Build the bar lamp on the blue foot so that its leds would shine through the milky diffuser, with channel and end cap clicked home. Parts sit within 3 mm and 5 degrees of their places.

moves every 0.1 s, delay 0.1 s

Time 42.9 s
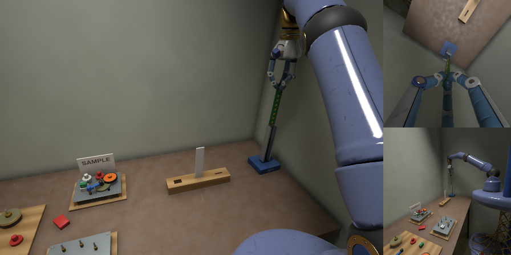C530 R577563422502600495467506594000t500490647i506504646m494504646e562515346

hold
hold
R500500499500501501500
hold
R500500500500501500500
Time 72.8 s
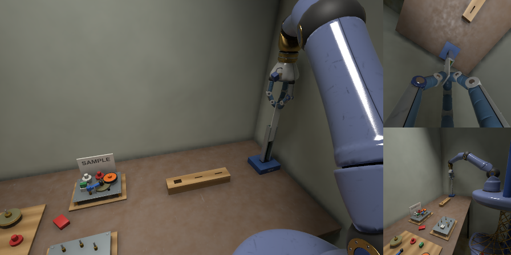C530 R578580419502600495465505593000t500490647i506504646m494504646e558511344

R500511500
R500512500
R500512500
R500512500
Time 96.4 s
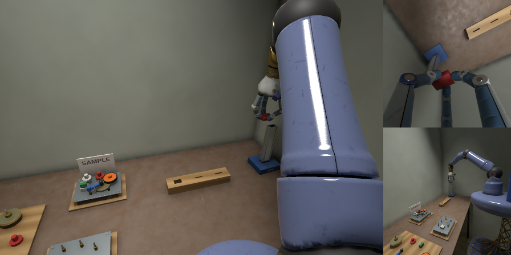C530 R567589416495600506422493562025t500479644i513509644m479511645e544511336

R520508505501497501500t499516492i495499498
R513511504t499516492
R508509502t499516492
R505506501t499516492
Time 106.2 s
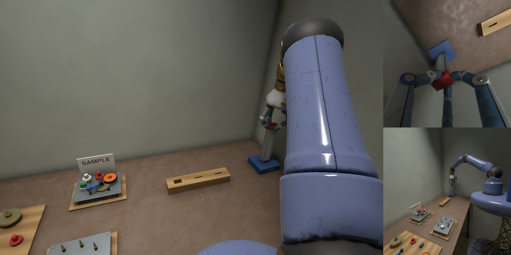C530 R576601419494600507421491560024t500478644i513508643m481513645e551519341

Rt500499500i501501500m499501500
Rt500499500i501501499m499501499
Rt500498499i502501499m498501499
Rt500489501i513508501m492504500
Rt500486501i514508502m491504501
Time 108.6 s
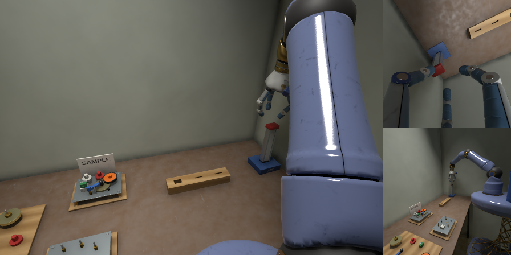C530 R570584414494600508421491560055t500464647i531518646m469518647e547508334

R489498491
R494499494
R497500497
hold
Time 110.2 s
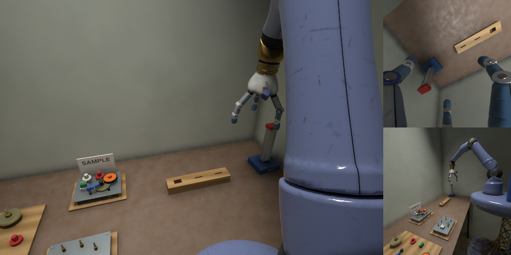C530 R551581396496600505426494567138t500424647i567538647m433539647e536494319

R478497480498504499500t500496500
R478496481498504499500t500498500
R478496481498504499500
R478497481498503500500
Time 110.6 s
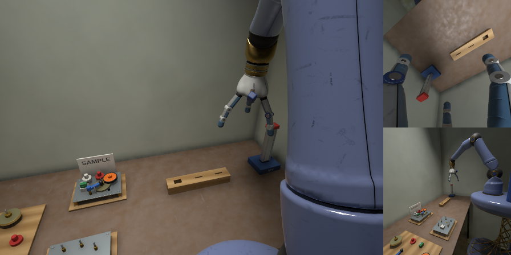C530 R542580387499600503431497572142t500417647i571541647m429541646e532489311

R478497480498504500500
R478498480498504499500
R481498483498503499500
R486498487498502500500
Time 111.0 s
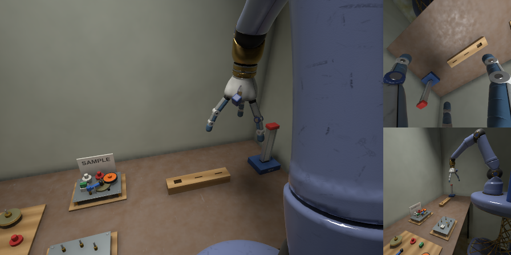C530 R532579378500600501435499576142t500417647i571541647m429541646e529486303

R491499492499501500500
R495499496499501500500
R497499498
hold
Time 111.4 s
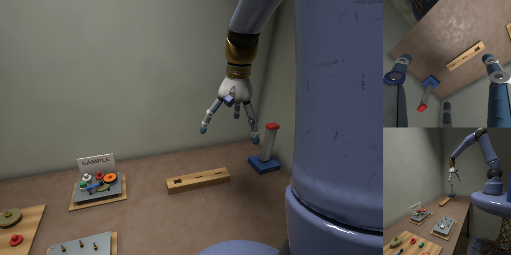C530 R529579375500600500436500577142t500417647i571541647m429541646e529484300

hold
hold
hold
hold
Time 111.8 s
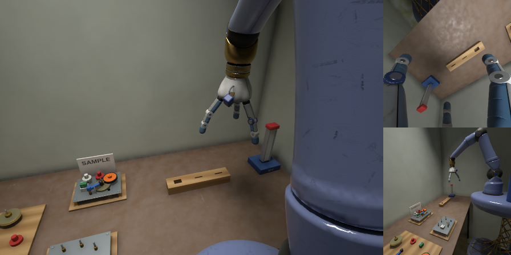C530 R529579375500600499436501577142t500417647i571541647m429541646e529484300

hold
hold
hold
hold
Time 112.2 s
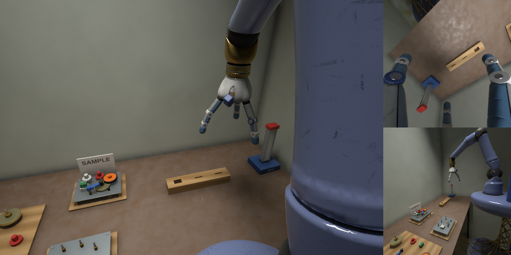C530 R529579375500600499436501577142t500417647i571541647m429541646e529484300

done
